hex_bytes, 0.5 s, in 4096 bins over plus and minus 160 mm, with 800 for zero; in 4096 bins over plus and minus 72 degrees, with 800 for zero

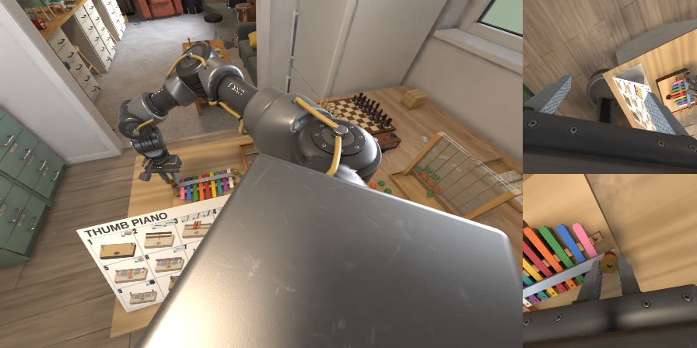R -342 617 452, 0 100 0, -100 0 -5, 24. L -568 218 59, 0 100 0, 41 0 91, 110. Head -66 52. Camera 1497, 0 79 62, 100 0 0

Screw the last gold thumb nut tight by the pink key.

804809843800800800FFF800801800800800800000800800
